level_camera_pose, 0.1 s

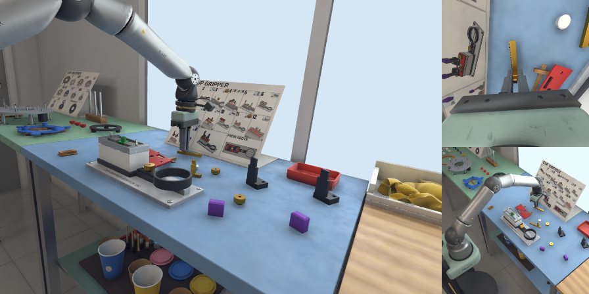R -108 208 784, 0 100 0, -33 0 -94, 9. Base. Camera 246, 2 25 97, 100 -8 0
R473552446500600500467500406009 B500500500

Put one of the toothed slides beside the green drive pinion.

R471547443500600500490500401000
